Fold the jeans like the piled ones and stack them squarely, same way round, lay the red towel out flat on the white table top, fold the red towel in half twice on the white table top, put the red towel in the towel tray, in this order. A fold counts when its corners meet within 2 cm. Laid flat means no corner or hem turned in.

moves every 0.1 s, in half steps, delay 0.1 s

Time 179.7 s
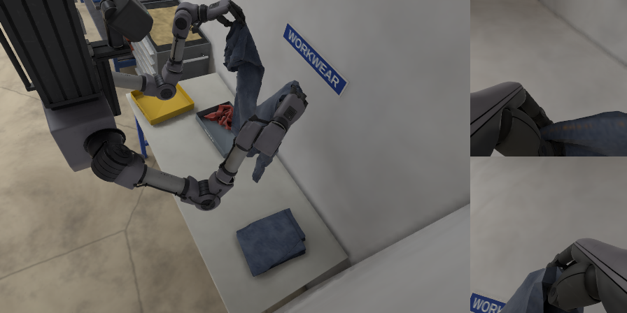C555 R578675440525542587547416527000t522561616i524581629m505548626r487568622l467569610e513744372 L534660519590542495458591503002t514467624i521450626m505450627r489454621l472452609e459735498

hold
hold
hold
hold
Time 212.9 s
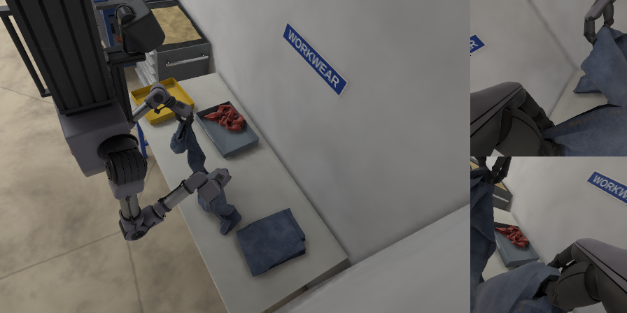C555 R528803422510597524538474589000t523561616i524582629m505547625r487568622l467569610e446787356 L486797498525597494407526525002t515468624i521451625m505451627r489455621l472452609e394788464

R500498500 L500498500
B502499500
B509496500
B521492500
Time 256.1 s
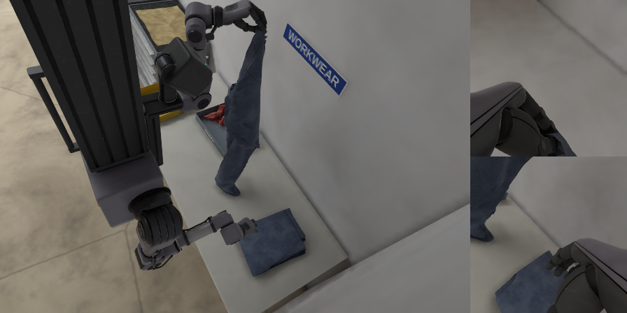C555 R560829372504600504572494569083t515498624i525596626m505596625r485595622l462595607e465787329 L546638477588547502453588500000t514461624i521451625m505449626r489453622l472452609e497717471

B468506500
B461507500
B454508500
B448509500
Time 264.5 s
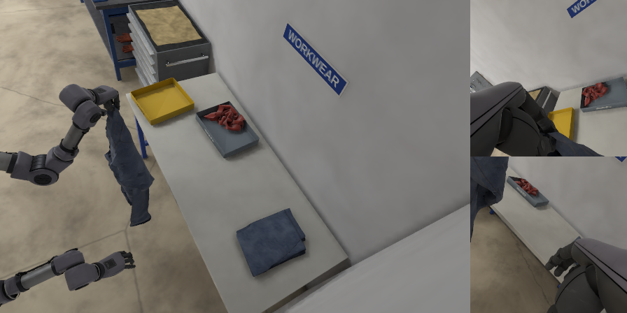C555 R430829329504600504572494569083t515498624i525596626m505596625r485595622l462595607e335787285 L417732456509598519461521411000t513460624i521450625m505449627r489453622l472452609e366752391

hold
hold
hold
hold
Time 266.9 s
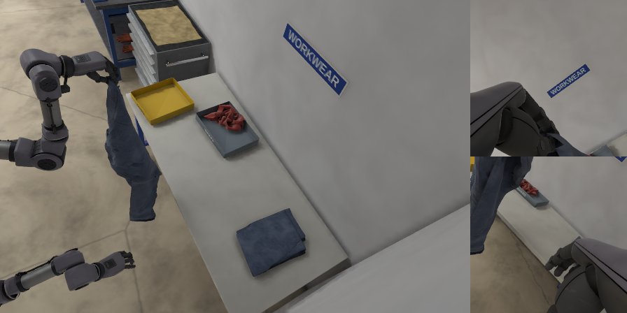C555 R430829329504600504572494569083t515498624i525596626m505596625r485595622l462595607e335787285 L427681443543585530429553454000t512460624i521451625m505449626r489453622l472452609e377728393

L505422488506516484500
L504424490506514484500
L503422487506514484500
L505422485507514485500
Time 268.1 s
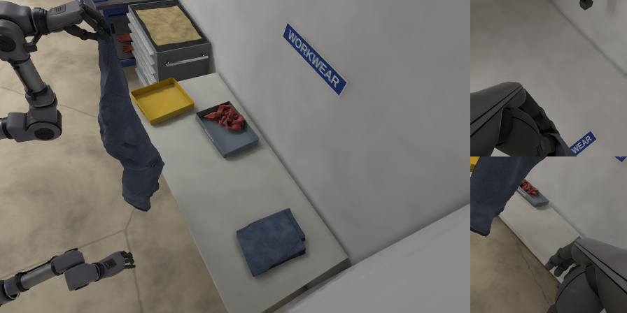C555 R430829329504600504572494569083t515498624i525596626m505596625r485595622l462595607e335787285 L431633435576561521441579485000t512460624i521451625m505449626r489453622l472452609e378703406

L500480497501504496500
hold
hold
hold
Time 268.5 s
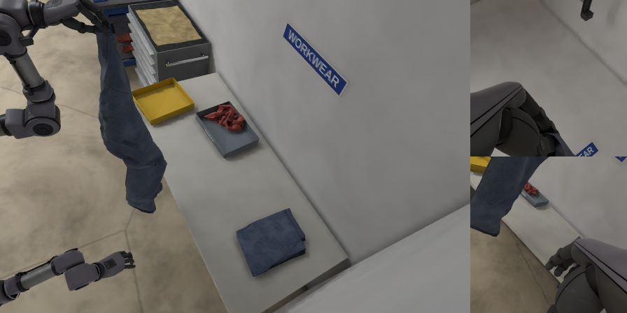C555 R430829329504600504572494569083t515498624i525596626m505596625r485595622l462595607e335787285 L431629434579559519443581487000t512460624i521451625m505449626r489453622l472452609e377699408

B502499500
B508496500
B516492500
B524489500
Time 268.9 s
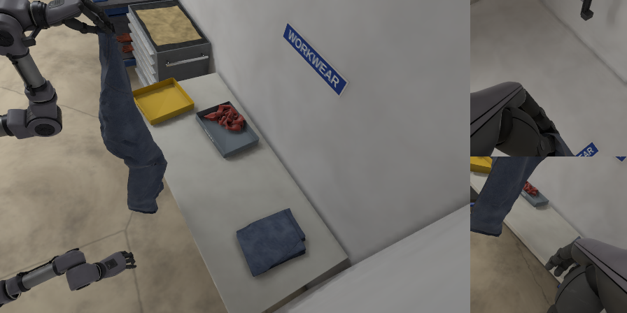C555 R432829329504600504573495569083t515498624i525596626m505596625r485595622l462595607e336787285 L434629434579558519443581487000t512460624i521451625m505449626r489453622l472452609e378700408

B531486500
B539482500
B545479500
B549477500
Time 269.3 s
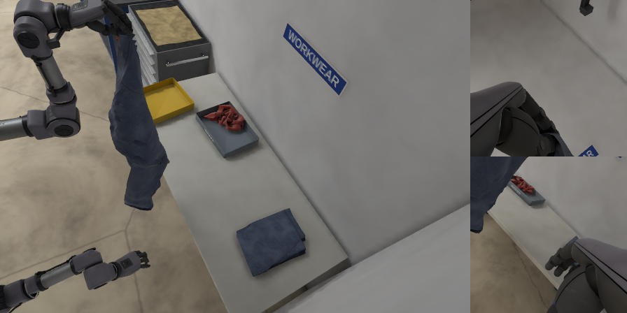C555 R447829330504600504573494569083t515498624i525596626m505596625r485595622l462595607e350787286 L449629435579558519443581487000t512460624i521451625m505449626r489453622l472452609e392700409

L500498500 B554474500
B558472500
B562470500
L500496500501500498500 B565470500
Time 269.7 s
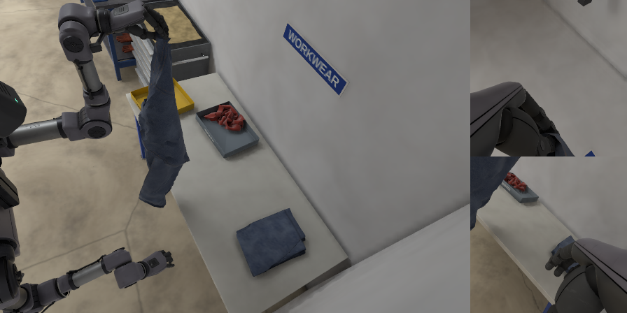C555 R473829331504600504573494569083t515498624i525596626m505596625r485595622l462595607e374787288 L474629437579558519443581487000t512460624i521451625m505449626r489453622l472452609e417700410

B567469500
B568468500
B565469500
B565469500
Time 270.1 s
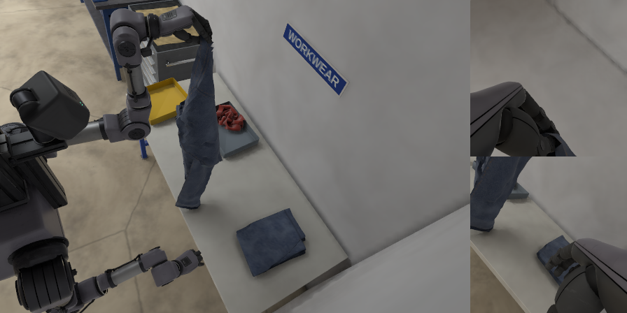C555 R503829333504600504572494569083t515498624i525596626m505596625r485595622l462595607e405787290 L505629439579558520443581488000t512460624i521451625m505449626r489453622l472452609e447700412

B564470500
B562471500
B558473500
B552475500
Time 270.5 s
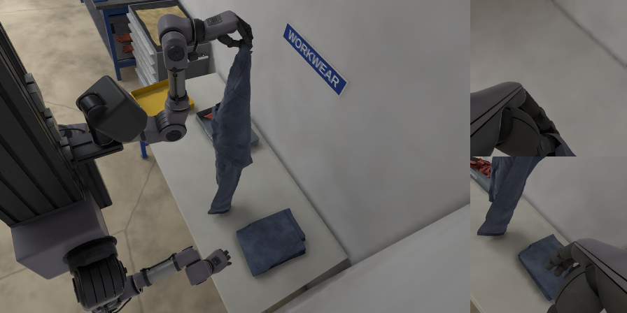C555 R533829335504600504572494569083t515498624i525596626m505596625r485595622l462595607e434787291 L535629441579558520443581488000t512460624i521451625m505449626r489453622l472452609e477700414

B548477500
B542480500
B537483500
B530486500
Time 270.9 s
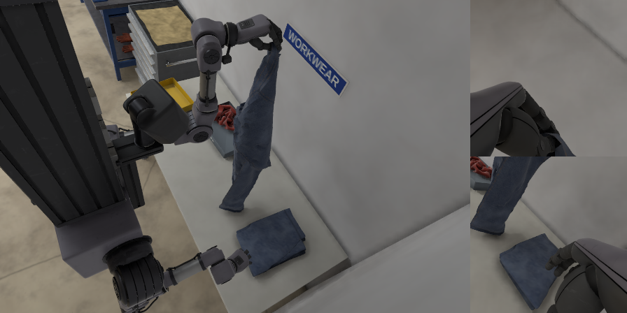C555 R555829337504600504572494569083t515498624i525596626m505596625r485595622l462595607e457787293 L556629442579558520443581488000t512460624i521451625m505449626r489453622l472452609e500700415

B522490500
B515493500
B507497500
Lm500512493
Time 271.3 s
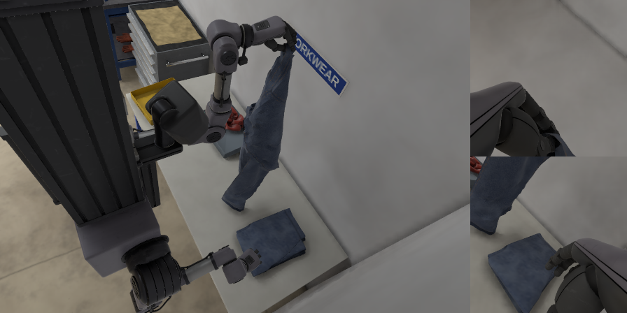C555 R564829337504600504572495569083t515498624i525596626m505596625r485595622l462595607e468787293 L565629443579558520443581488000t512460624i521451625m505449626r489453622l472452609e511700416

hold
hold
hold
hold
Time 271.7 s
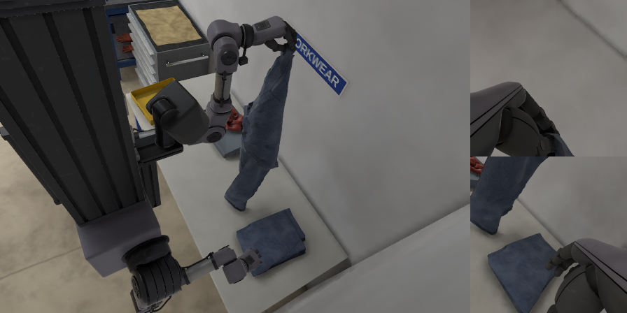C555 R564829337504600504572494569083t515498624i525596626m505596625r485595622l462595607e469787293 L565629443579558520443581488000t512460624i521451625m505449626r489453622l472452609e511700416

L499528502499500504500
L499560502498500509500
L500578500496500510500
L500578500498500509500
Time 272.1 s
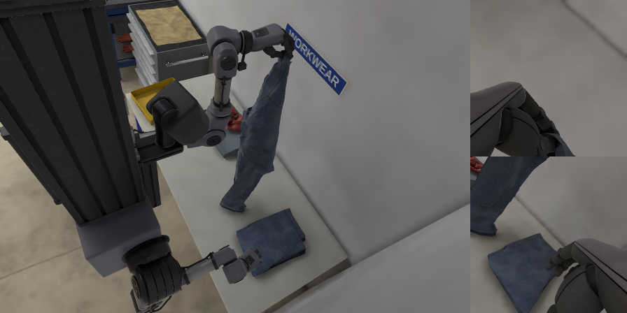C555 R564829337504600504573495569083t515498624i525596626m505596625r485595622l462595607e469787293 L565640443576562519440578486000t512460624i521451625m505449626r489453622l472452609e511708415

L502576501499500510500
L502578501498500511500
L502578501498500511500
L500578503498500511500
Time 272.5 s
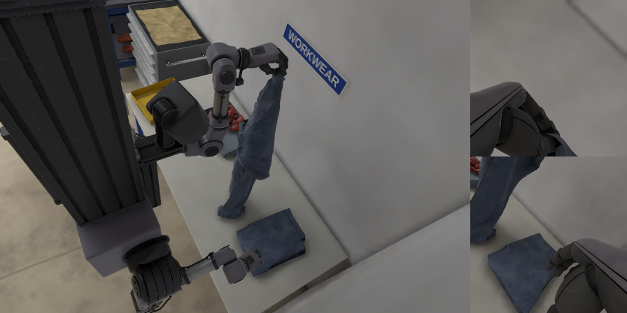C555 R564829337504600504572495569083t515498624i525596626m505596625r485595622l462595607e469787294 L565655443572567518435574485000t512460624i521451625m505449626r489453622l472452609e511717413

L500576503496500510500
L502578501496502510500t508466482
L500578500498502511500
L500578500498500511500
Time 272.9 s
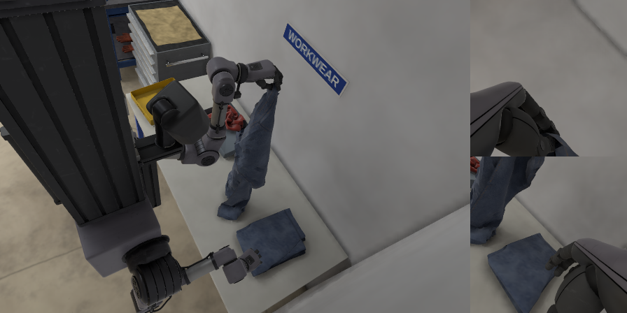C555 R564829337504600504573495569083t515498624i525596626m505596625r485595622l462595607e469787294 L565672443567572516430569484000t512460624i521451625m505449626r489453622l472452609e509729410

L500578500498500511500
L500576503498500511500
L500576503496500510500
L499578502496500510500
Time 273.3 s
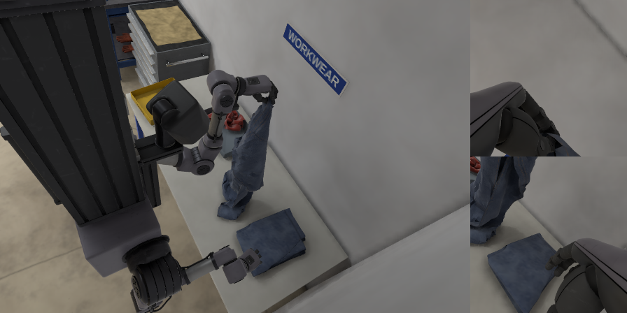C555 R564829337504600504572495569083t515498624i525596626m505596625r485595622l462595607e469787294 L565689444561577515424563483000t512460624i521451625m505449626r489453622l472452609e505740406

L500578500498500511500
L502578501498500511500
L502578501496500510500
L502578501496500510500
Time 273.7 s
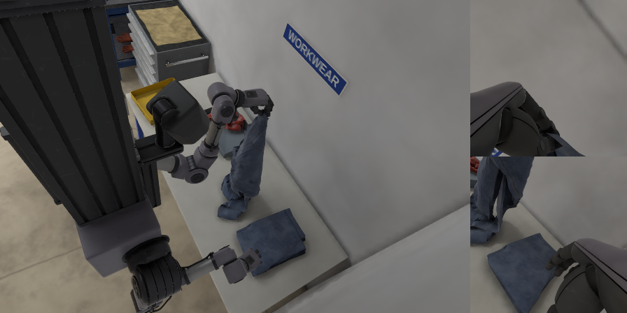C555 R564829337504600504572495569083t515498624i525596626m505596625r485595622l462595607e469787294 L565706444555582514420557482000t512460624i521451625m505449626r489453622l472452609e500750402

L502578501498500511500
L500576503498500511500
L499576502498500511500
L499570502496500510500
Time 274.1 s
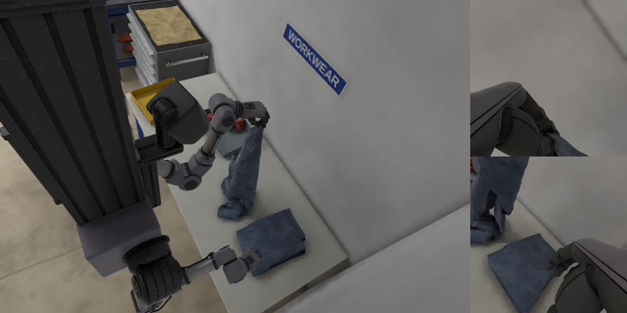C555 R564829337504600504572495569083t515498624i525596626m505596625r485595622l462595607e469787293 L565723444549586512416550481000t512460624i521451625m505449626r489453622l472452609e494758399

L500544500
L500514500500500503500
hold
hold
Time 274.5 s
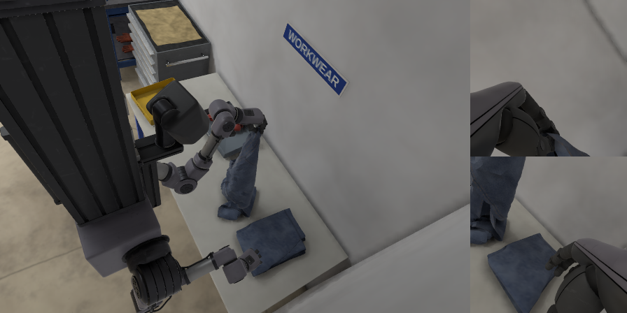C555 R564829337504600504572494569083t515498624i525596626m505596625r485595622l462595607e469787293 L565732444546588511414547481000t512460624i521451625m505449626r489453622l472452609e490763397

hold
B500506500
B500516500
B500528500
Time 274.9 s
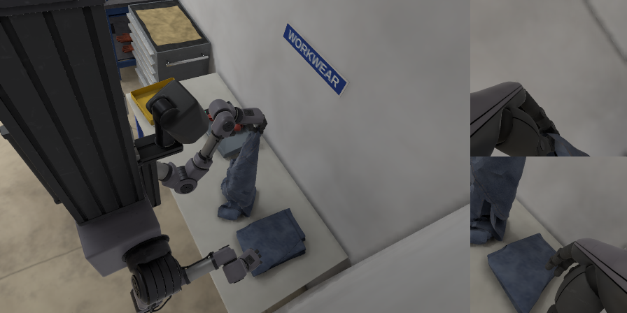C555 R563829338504600504572494569083t515498624i525596626m505596625r485595622l462595607e468787294 L564732445545588511414547481000t512460624i521451625m505449626r489453622l472452609e490763397

B500540500
B500550501
B500558501
B500563501
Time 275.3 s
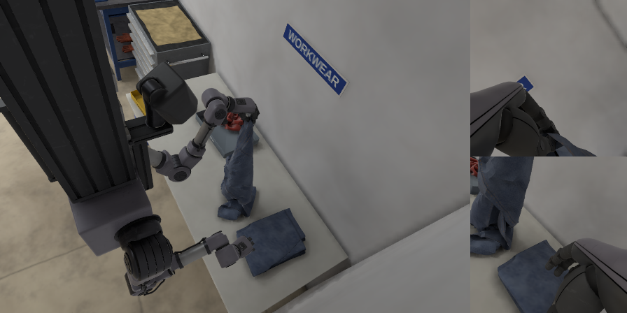C555 R555829354504600504572494569083t515498624i525596626m505596625r485595622l462595607e461787307 L556732460545588511414547480000t512460624i521451625m505449626r489453622l472452609e483763411

B500566500
B500568500
B500568500
B499562501
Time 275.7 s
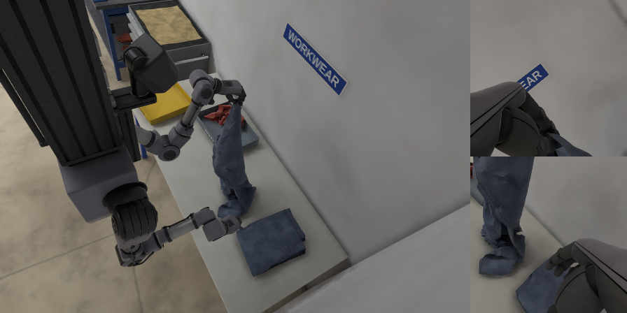C555 R541829379504600504572494569083t515498624i525596626m505596625r485595622l462595607e448787331 L542732485545588511414547480000t512460624i521451625m505449626r489453622l472452609e470763435

B499556501
B500549500
B501539500
B500528500
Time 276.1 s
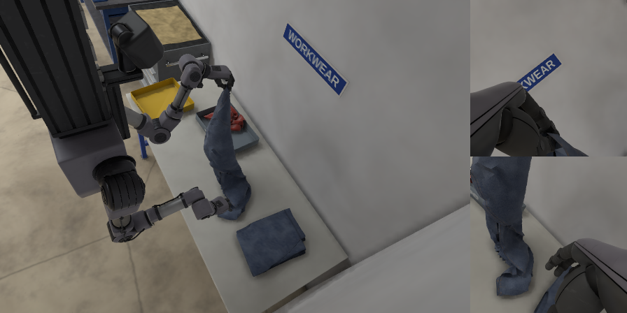C555 R530829399504600504572494569083t515498624i525596626m505596625r485595622l462595607e436787353 L530732506545588511414547480000t512460624i521451625m505449626r489453622l472452609e457763456

B500515500
hold
hold
hold
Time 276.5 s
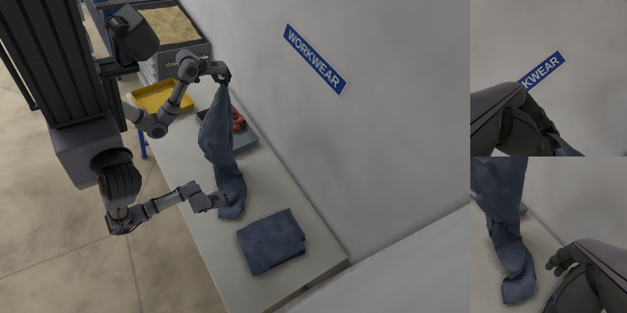C555 R527829404504600504572494569083t515498624i525596626m505596625r485595622l462595607e432787360 L528732511545588511414547480000t512459624i521451625m505449626r489453622l472452609e454763463

hold
hold
hold
L489524504500500503500
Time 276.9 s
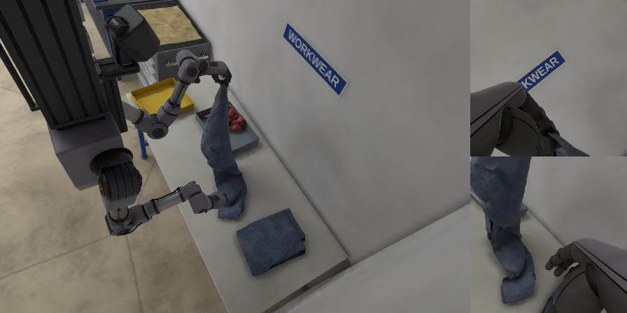C555 R527829404504600504572494569083t515498624i525596626m505596625r485595622l462595607e432787360 L528732510545588511414547480000t512459624i521451625m505449626r489453622l472452609e454763463

L479550506499500504500
L473564506498500506500
L474562509499500504500
L476560509500500506500
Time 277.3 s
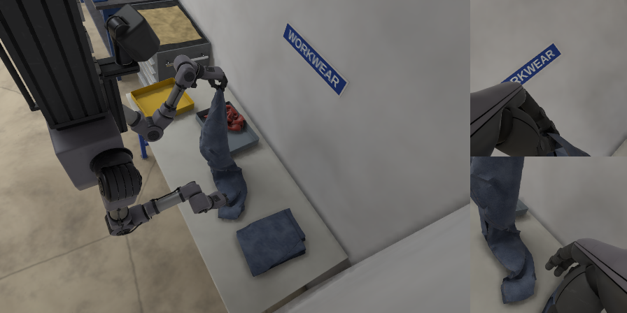C555 R527829404504600504572494569083t515498624i525596626m505596625r485595622l462595607e432787360 L524742511543590510412544480000t512459624i521451625m505449626r489453622l472452609e448768463

L475562507499500507500
L475560505498500506500
L473562506498500506500
L473564506499500507500
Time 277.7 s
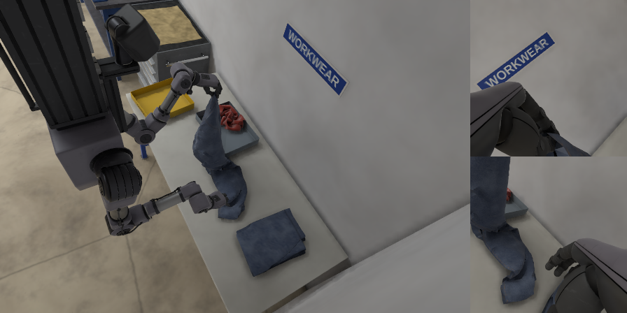C555 R527829404504600504572494569083t515498624i525596626m505596625r485595622l462595607e432787360 L518755513539592510411540479000t512459624i521451625m505449626r489453622l472452609e439775463

L475562507
L475562507499500504500
L475562507498500506500
L475562507499500507500
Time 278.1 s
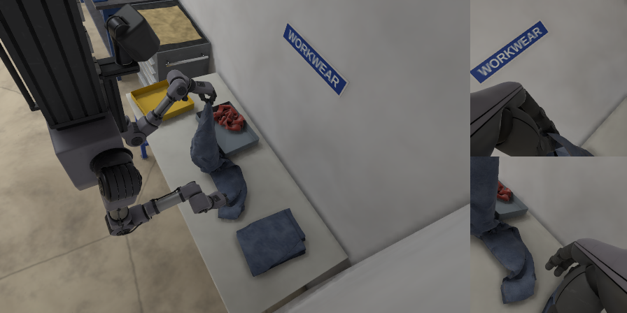C555 R527829404504600504572494569083t515498624i525596626m505596625r485595622l462595607e432787360 L513769514536593509409537479000t512459624i521451625m505449626r489453622l472452609e428781463

L476562506499500507500
L475564505
L473562506499500504500
L473562506498500506500
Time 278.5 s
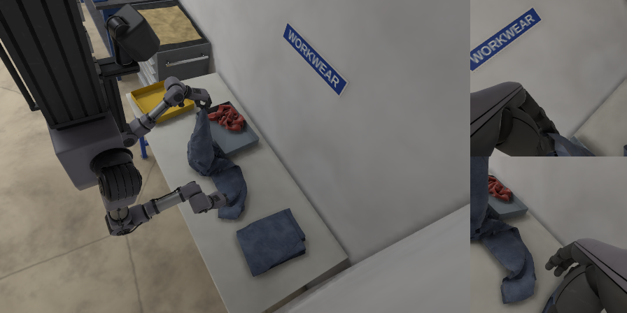C555 R527829404504600504572494569083t515498624i525596626m505596625r485595622l462595607e432787360 L508783515532594508408533479000t512459624i521451625m505449626r489453622l472452609e418784463

L475562507499500507500
L476562506500500506500
L476562506499500504500
L476562506498498506500
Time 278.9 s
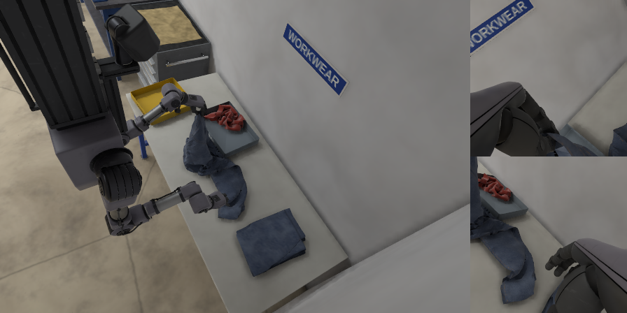C555 R527829404504600504572494569083t515498624i525596626m505596625r485595622l462595607e432787360 L502796517528596507407529479000t512459623i521451625m505449626r489453622l472452609e408787463

L476558506498498506500
L485538502
L494514500
hold
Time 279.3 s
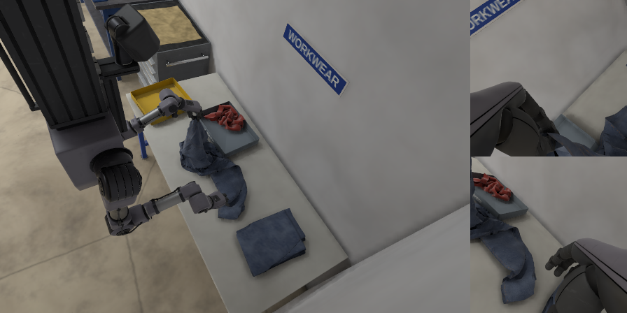C555 R527829404504600504572494569083t515498624i525596626m505596625r485595622l462595607e432787360 L498807518525597506406526478000t512459623i521451625m505449626r489453622l472452609e402788464

hold
hold
B500506500
B500518500
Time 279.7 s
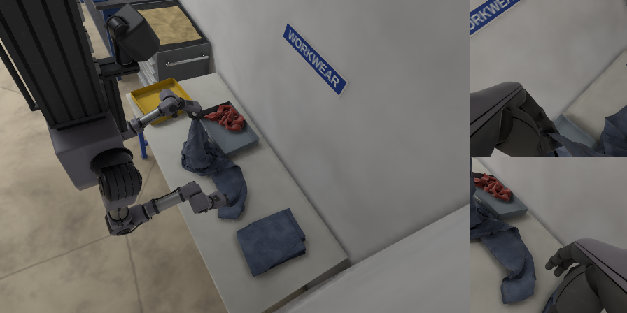C555 R527829404504600504572494569083t515498624i525596626m505596625r485595622l462595607e432787360 L498807518525597506406526478000t512459623i521451625m505449626r489453622l472452609e401788464

B500533500
B500546500
B500556500
B500561500
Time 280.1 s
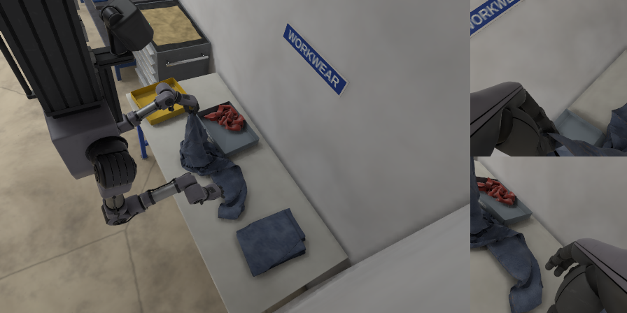C555 R518829420504600504572494569083t515498624i525596626m505596625r485595622l462595607e423787375 L489807533525597506406526478000t512459623i521451625m505449626r489453622l472452609e393788479

B500563499
B500562499
B500557500
B500548500
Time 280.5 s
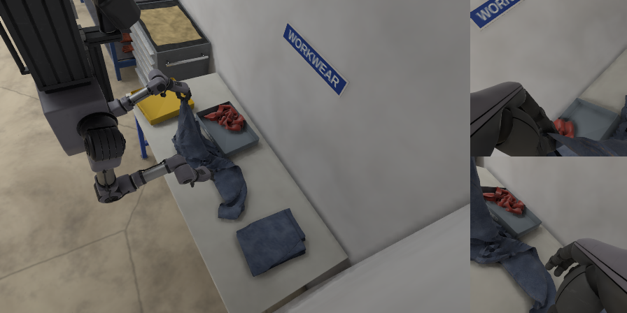C555 R507829440504600504572494569083t515498624i525596626m505596625r485595622l462595607e414787393 L478806554525597506406526478000t512459623i521451625m505449626r489453622l472452609e383788497

B500536500
B500522500
B500509500
hold
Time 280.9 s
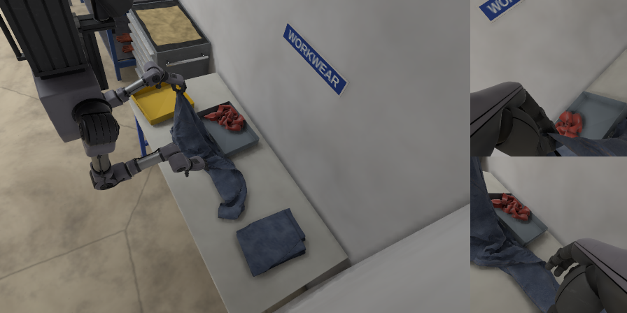C555 R500829452504600504572494569083t515498624i525596626m505596625r485595622l462595607e406787407 L472807566525597506406526478000t512459623i521451625m505449626r489453622l472452609e375788511

hold
hold
hold
hold
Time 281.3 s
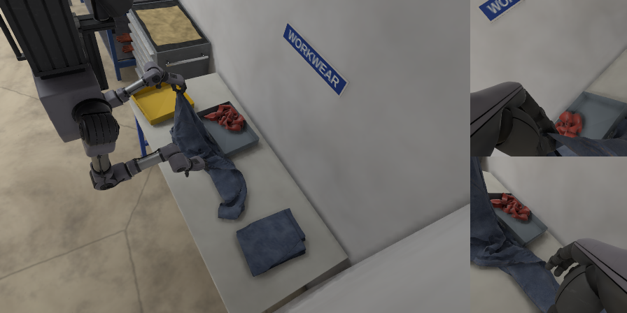C555 R501829451504600504572494569083t515498624i525596626m505596625r485595622l462595607e406787407 L472807565525597506406526478000t512459623i521451625m505449626r489453622l472452609e375788511

L493526496
L487554494500500503500
L482570493499500504500
L484566494499500504500
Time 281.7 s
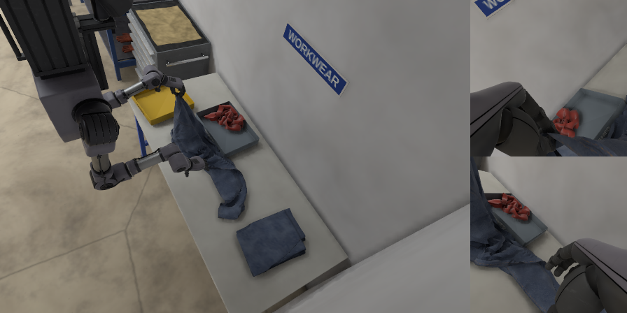C555 R501829451504600504572495569083t515498624i525596626m505596625r485595622l462595607e406787408 L470814564524597506406525478000t512459623i521451625m505449626r489453622l472452609e373788510

L482568493499500504500
L484566491499500504500
L484568491
L484566494500500503500
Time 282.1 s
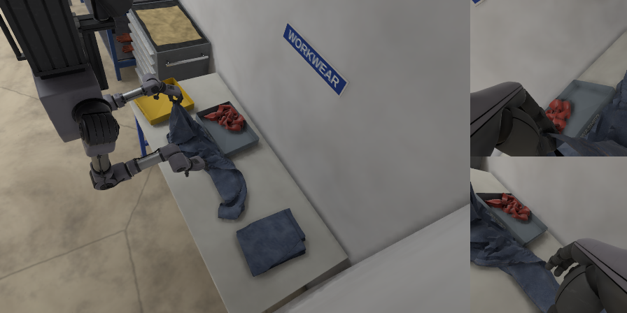C555 R501829452504600504572494569083t515498624i525596626m505596625r485595622l462595607e406787408 L467828563521598505405522478000t512459623i521451625m505449627r489453622l472452609e370788508

L482566493499500504500
L485564493499500504500
L485568493
L484566494500500503500
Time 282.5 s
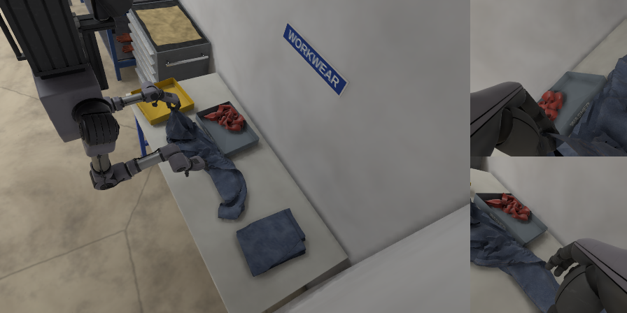C555 R501829452504600504572494569083t515498624i525596626m505596625r485595622l462595607e406787408 L463842562519598505404519478000t512459623i521451625m505449627r489453622l472452609e368788507

L482566493499500504500
L482562493
L488542495500500503500
hold
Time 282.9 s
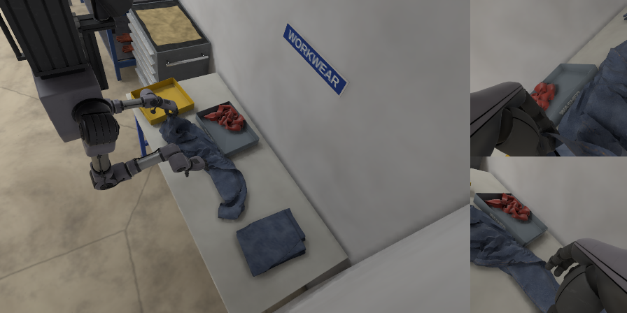C555 R501829452504600504572494569083t515498624i525596626m505596625r485595622l462595607e406787408 L460856560517598504404517478000t512459623i521451625m505449627r489453622l472452609e368788507

hold
hold
hold
hold
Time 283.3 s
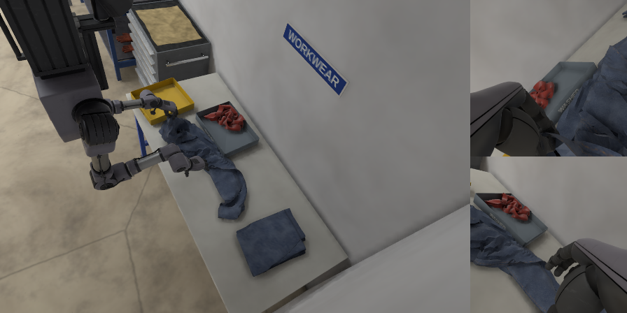C555 R501829452504600504572494569083t515498624i525596626m505596625r485595622l462595607e406787408 L460856560516599504404517478000t512459623i521451625m505449627r489453622l472452609e368788507

hold
L501500498
hold
hold
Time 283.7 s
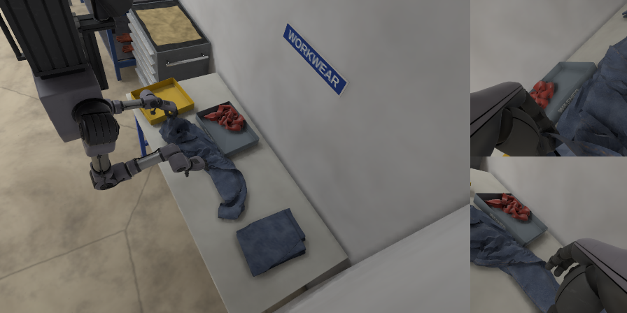C555 R501829452504600504572494569083t515498624i525596626m505596625r485595622l462595607e406787408 L460856560516599504404517478000t512459623i521451625m505449627r489453622l472452609e368788507

hold
hold
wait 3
L500482516500502500500
L501466530500506500500
